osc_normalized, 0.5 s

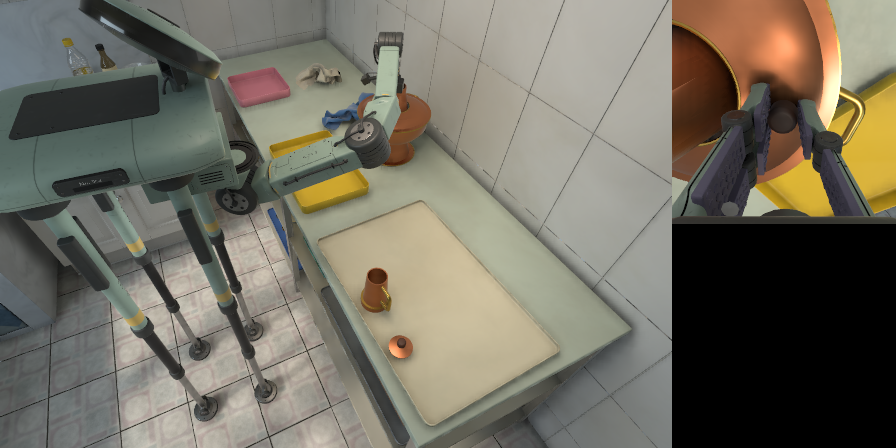R 748 219 214, 8 9 -99, -57 -81 -12, 21. Base. Camera 229 -826 945, 20 64 -74, 95 -32 -1

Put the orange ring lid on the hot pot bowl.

[0.001, 0.000, 0.007, -0.008, 0.007, 0.001, 0.45, 0.000, 0.000, 0.000]
